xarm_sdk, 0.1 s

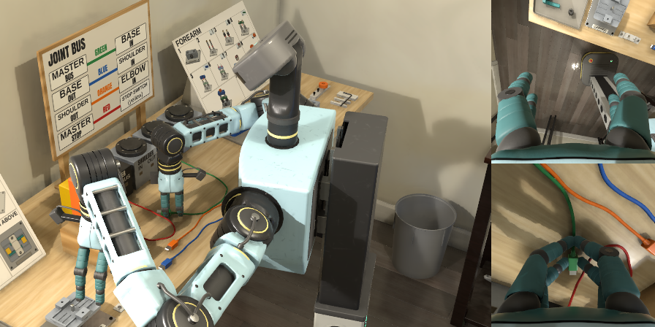R 383 -241 21, -3 -1 -100, -29 96 0, 0, tips 19 -4 131, 19 6 132, -19 13 131, -19 -13 131. L 303 330 312, 0 0 -100, 0 -100 0, 112, tips 19 66 131, 19 -66 131, -19 -66 131, -19 66 131. Base. Camera -185 1251 1221, 20 -81 -55, -97 -25 2
right.set_servo_cartesian([383.1, -240.5, 21.4, 179.8, -1.7, -163.1])
right.set_gripper_position(0)
right.move_thumb(18.8, -3.8, 131.2)
right.move_index(18.6, 6.0, 132.1)
right.move_middle(-18.6, 12.5, 131.1)
right.move_ring(-18.6, -12.9, 130.6)
left.set_servo_cartesian([303.1, 329.5, 312.0, -180.0, 0.1, 0.0])
left.set_gripper_position(850)
left.move_thumb(18.6, 66.1, 131.0)
left.move_index(18.6, -66.1, 131.0)
left.move_middle(-18.6, -66.1, 131.0)
left.move_ring(-18.6, 66.1, 131.0)
base.move(0.0, 0.0, 0.0)

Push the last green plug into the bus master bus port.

right.set_servo_cartesian([389.1, -248.4, 54.6, 179.8, -0.5, -174.0])
right.move_thumb(18.8, 21.9, 114.1)
right.move_index(18.6, -31.9, 102.8)
right.move_middle(-18.6, -23.7, 107.2)
right.move_ring(-18.6, 22.1, 107.6)
left.set_servo_cartesian([303.0, 329.6, 312.1, -180.0, 0.0, 0.0])
base.move(-0.1, 0.0, 0.0)
